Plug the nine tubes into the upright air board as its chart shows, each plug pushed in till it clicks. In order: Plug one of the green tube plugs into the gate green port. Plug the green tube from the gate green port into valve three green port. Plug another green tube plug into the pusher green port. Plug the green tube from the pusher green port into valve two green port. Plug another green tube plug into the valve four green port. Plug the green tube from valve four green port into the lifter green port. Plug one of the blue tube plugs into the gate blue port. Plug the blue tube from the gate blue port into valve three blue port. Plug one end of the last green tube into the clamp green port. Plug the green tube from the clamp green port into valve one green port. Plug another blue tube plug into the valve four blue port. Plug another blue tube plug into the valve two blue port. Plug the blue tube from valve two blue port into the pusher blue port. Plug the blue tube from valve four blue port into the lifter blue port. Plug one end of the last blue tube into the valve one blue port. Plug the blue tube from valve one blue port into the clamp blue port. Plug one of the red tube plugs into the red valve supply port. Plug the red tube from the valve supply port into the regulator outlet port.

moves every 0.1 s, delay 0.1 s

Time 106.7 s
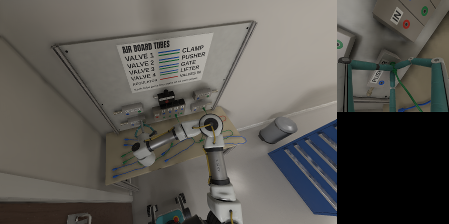C553 R457687366476531592508595470008t500494664i511506666m489505666e550621320 E484553

Rm510497496
R499499503i490497496
hold
Rt500500501
hold
Rt500500501i495498498m505499498
R500499502500500500500t500500499i499500500m501500500
R500500501500499500500t500499499i501500500m499500500
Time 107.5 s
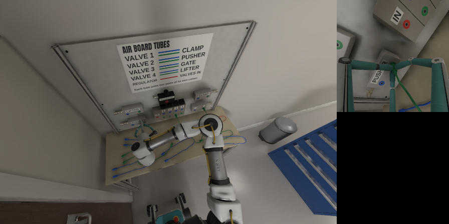C553 R457686366476531592507595470008t500493665i511506665m489505666e550621320 E484553

R501501498t500498499i501501500m499501500
R501501494500498500500t500497500i502501500m498501500e503498499
R502502491500498500500t500497500i502502500m498502500
R503502488500497500500i503502500m497502500
R503503487t500495502i502501501m499501501
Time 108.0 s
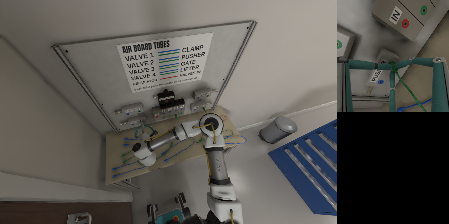C553 R458687365474531592508595471015t500490664i513508666m486507666e551621320 E484553

R503502490500498500500t500495502i501500501m500501501
R501501493t500495502i500500501
Rt500497502i500500501
Rm500500501
hold
hold
